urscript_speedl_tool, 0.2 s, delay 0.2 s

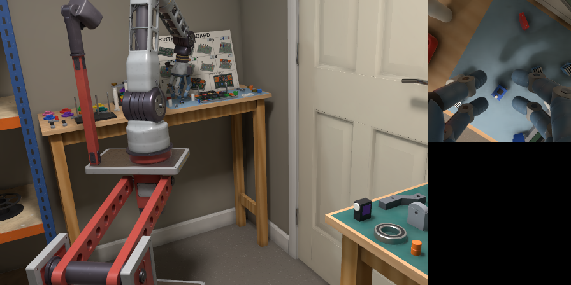R -185 379 1859, -18 98 1, 50 8 86, 28, tips 18 -22 146, 18 22 147, -18 23 147, -18 -22 146. Base. Camera 1272, -2 32 95, 100 6 0

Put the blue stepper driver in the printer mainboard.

speedl(in_tool([-0.002, -0.012, -0.001, 0.15, 0.09, -0.68]), a=5)
rq_move(199)
set_thumb([0.000, 0.000, 0.000])
set_index([0.000, 0.000, 0.000])
set_middle([0.000, 0.000, 0.000])
set_ring([0.000, 0.000, 0.000])
set_base([0.000, 0.000, 0.00])
